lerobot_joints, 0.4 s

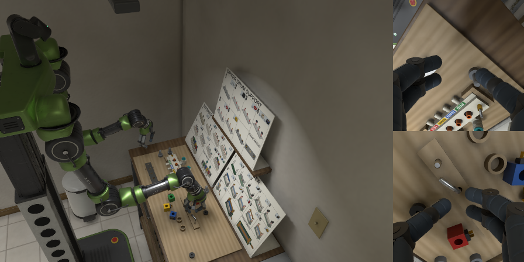R joints 3 7 92 -16 -71 -151, 548 -262 75, -11 6 -99, -86 50 12, 16, tips 0 -17 145, 12 16 147, -12 16 147. L joints -5 -8 117 -25 -77 -142, 459 235 124, 0 0 -100, 82 57 0, 39, tips 0 29 146, 12 -27 146, -12 -27 146. Torso joints 759. Base. Camera 172 -1090 1353, 31 70 -65, 92 -38 4
{"right_j1.pos": 2.5, "right_j2.pos": 7.4, "right_j3.pos": 92.4, "right_j4.pos": -15.6, "right_j5.pos": -70.6, "right_j6.pos": -151.3, "right_grip.pos": 13, "right_thumb_x.pos": 0.0, "right_thumb_y.pos": -17.2, "right_thumb_z.pos": 145.3, "right_index_x.pos": 11.5, "right_index_y.pos": 16.0, "right_index_z.pos": 146.7, "right_middle_x.pos": -11.5, "right_middle_y.pos": 15.6, "right_middle_z.pos": 146.8, "left_j1.pos": -4.6, "left_j2.pos": -8.4, "left_j3.pos": 117.0, "left_j4.pos": -24.5, "left_j5.pos": -76.6, "left_j6.pos": -141.7, "left_grip.pos": 31, "left_thumb_x.pos": 0.0, "left_thumb_y.pos": 28.6, "left_thumb_z.pos": 145.5, "left_index_x.pos": 11.5, "left_index_y.pos": -27.2, "left_index_z.pos": 146.5, "left_middle_x.pos": -11.5, "left_middle_y.pos": -27.2, "left_middle_z.pos": 146.5, "t1.pos": 759.4, "forward.pos": 0.0, "left.pos": 0.0, "turn_left.pos": 0.0}

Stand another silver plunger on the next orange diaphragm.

{"right_j1.pos": 6.1, "right_j2.pos": 7.9, "right_j3.pos": 93.0, "right_j4.pos": -15.3, "right_j5.pos": -71.7, "right_j6.pos": -151.0, "right_grip.pos": 13, "right_thumb_x.pos": 0.0, "right_thumb_y.pos": -16.4, "right_thumb_z.pos": 145.2, "right_index_x.pos": 11.5, "right_index_y.pos": 16.3, "right_index_z.pos": 147.1, "right_middle_x.pos": -11.5, "right_middle_y.pos": 15.7, "right_middle_z.pos": 146.7, "left_j1.pos": -4.6, "left_j2.pos": -8.4, "left_j3.pos": 117.0, "left_j4.pos": -24.5, "left_j5.pos": -76.6, "left_j6.pos": -141.7, "left_grip.pos": 31, "left_thumb_x.pos": 0.0, "left_thumb_y.pos": 29.0, "left_thumb_z.pos": 146.0, "left_index_x.pos": 11.5, "left_index_y.pos": -27.6, "left_index_z.pos": 146.5, "left_middle_x.pos": -11.5, "left_middle_y.pos": -27.6, "left_middle_z.pos": 146.5, "t1.pos": 759.4, "forward.pos": 0.1, "left.pos": 0.1, "turn_left.pos": 0.0}
